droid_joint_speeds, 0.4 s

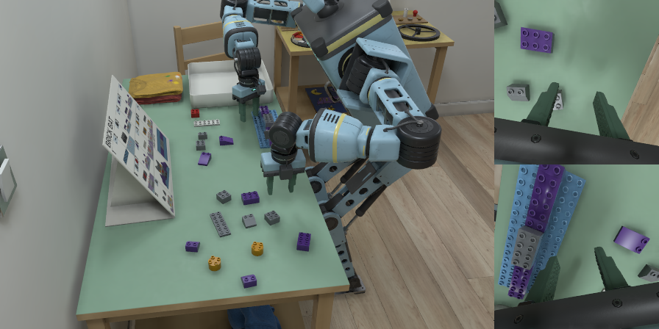R joints 131 12 -105 113 95 -75 -27, 385 4 80, -1 0 -100, 81 58 -1, 49. L joints 136 96 -110 127 -88 82 -56, 351 425 77, 1 -14 -99, -100 -6 -1, 48. Torso joints 345. Base. Camera 559 1457 893, -9 -81 -57, -99 12 -1

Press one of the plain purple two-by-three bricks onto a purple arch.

[-0.17, -0.27, 0.03, -0.86, 0.05, -0.09, -2.20, 0.56, 0.01, 0.28, 0.02, -0.64, 0.26, 0.19, -1.40, 0.56, 0.000, 0.000, 0.000, 0.000]
